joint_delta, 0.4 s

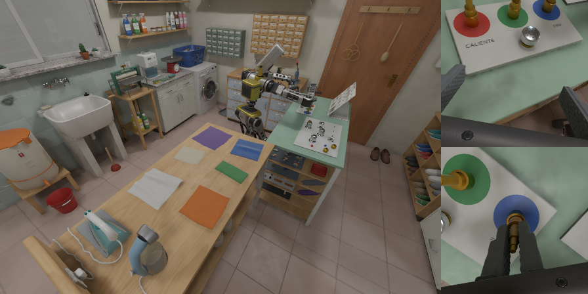R joints 59 76 -55 109 -102 90 45, 420 -389 940, 16 -4 -99, -27 -96 0, 11. L joints 83 5 -92 55 -49 54 115, 519 -142 952, -11 -77 -63, -99 14 0, 110. Torso joints 394. Base. Camera -1332 -1322 1797, 44 64 -63, 83 -56 1

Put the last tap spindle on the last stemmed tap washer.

R494500498500496493501497 B500500500
